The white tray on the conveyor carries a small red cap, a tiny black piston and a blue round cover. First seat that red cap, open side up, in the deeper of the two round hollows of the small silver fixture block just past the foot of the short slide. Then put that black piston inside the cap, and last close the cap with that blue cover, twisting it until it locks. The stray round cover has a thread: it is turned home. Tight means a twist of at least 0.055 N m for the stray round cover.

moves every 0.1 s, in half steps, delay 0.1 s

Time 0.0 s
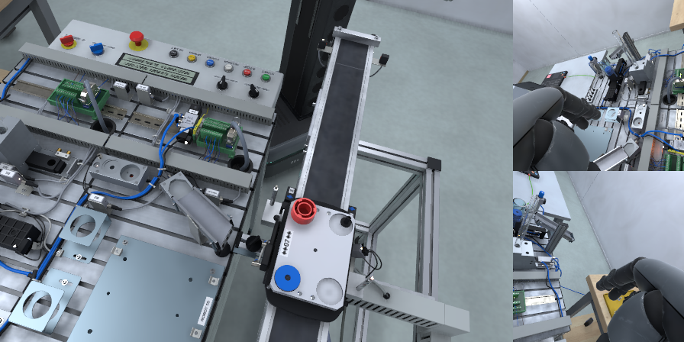C558 R417569458500600501413500450096t517487622i529606624m506607625r482607621e432541558 L512568386501600500587500549096t517513622i529394623m506393625r482393621e595582415

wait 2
Lr501511502
Lr504542495
Lr505563468
Lr504552450
Lr501525456
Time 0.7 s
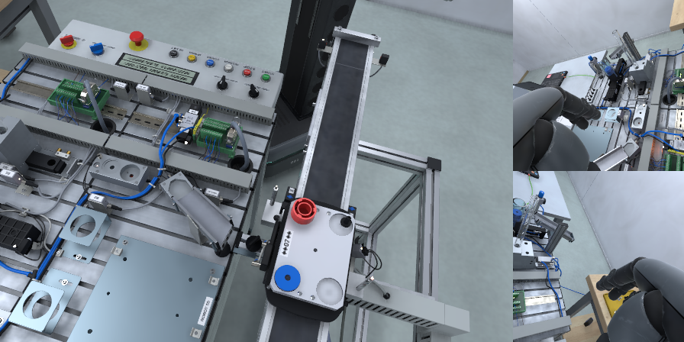C558 R417569458500600501413500450096t517487622i529606624m506607625r482607621e432541558 L512568386501600500587500549096t517513622i529394623m506393625r487448604e595582415

R500500500
Lr500501493
Lm500501500r500499495
L501500498t500497501i500501500r500499496
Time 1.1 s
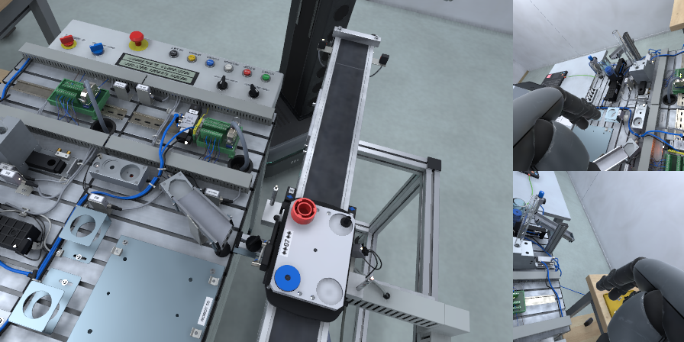C558 R417569458500600501413500450096t517487622i529606624m506607625r482607621e432541558 L512568386501600500587500549096t517513622i529394623m506393625r487461570e595582415

L503500493500498500500t500493502i500503501m500504500r500500496
L505502486500496500500t500497501i500501500m500502500r500500499
L507506478500492500500t500501500i500502501
L511510467500490500500t500501500m500501500
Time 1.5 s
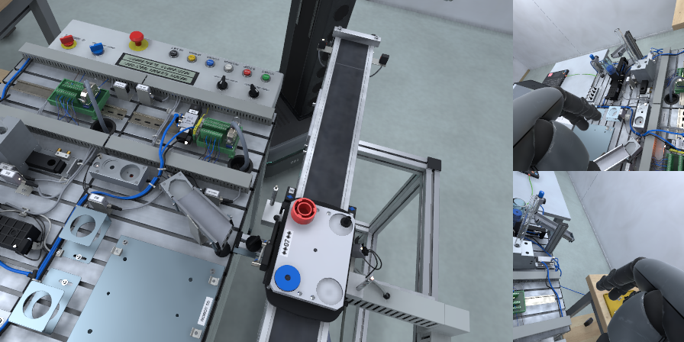C558 R417569458500600501413500450096t517487622i529606624m506607625r482607621e432541558 L513568383501600500586500551096t517509623i529396624m506396625r487460566e596582415

L515512457500488500500i500502501
L517514451500486500500t500497501i500502501
L518516444500484500500t500492502i500505501m500504500r500500499
L519520440500482500500t500497501i500501500m500501500r500499500
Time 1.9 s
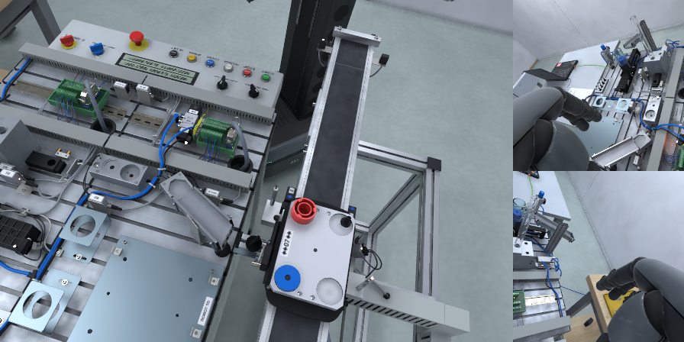C558 R417569458500600501413500450096t517487622i529606624m506607625r482607621e432541558 L515570375501600500582499558095t517509623i529398625m506397625r487460567e596583416

L522524435498482500500t500492502i500502501m500504501r500500499
L523530431498480500500t500500499i500500499m500503500r500500501
L522534429500478500500t500497500i500502500r500501500
L523538431500478500500t500491501i500505501m500506500r500500498
